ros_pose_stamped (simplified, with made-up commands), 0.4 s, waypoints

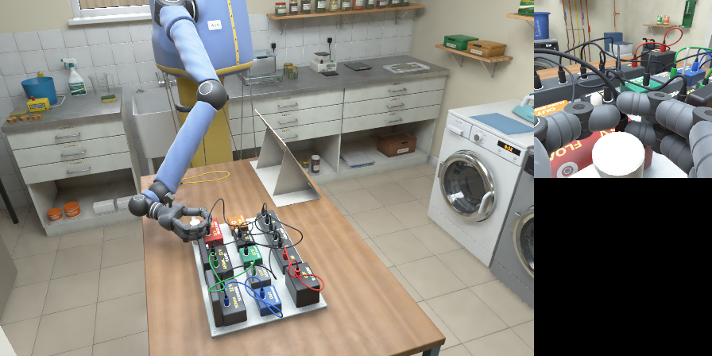R 894 -626 92, 85 51 -14, 50 -86 -5, 0, tips 0 -14 160, 15 4 160, -15 13 161. Base. Camera 1839 -1128 871, -68 55 -50, 64 77 -3
pose: {position: {x: 0.8939, y: -0.6262, z: 0.0925}, orientation: {x: -0.733, y: -0.181, z: -0.627, w: 0.190}}
gripper: {position: 0.0001}
thumb: {thumb_x: 0.0000, thumb_y: -0.0144, thumb_z: 0.1597}
index: {index_x: 0.0152, index_y: 0.0035, index_z: 0.1600}
middle: {middle_x: -0.0152, middle_y: 0.0128, middle_z: 0.1613}
base: {forward: 0.0000, left: 0.0000, turn_left: 0.000}

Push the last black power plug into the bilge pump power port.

pose: {position: {x: 0.8927, y: -0.6274, z: 0.0822}, orientation: {x: -0.742, y: -0.183, z: -0.617, w: 0.189}}
gripper: {position: 0.0000}
thumb: {thumb_x: 0.0000, thumb_y: 0.0006, thumb_z: 0.1497}
index: {index_x: 0.0152, index_y: -0.0075, index_z: 0.1530}
middle: {middle_x: -0.0152, middle_y: -0.0012, middle_z: 0.1533}
base: {forward: 0.0000, left: -0.0001, turn_left: 0.000}
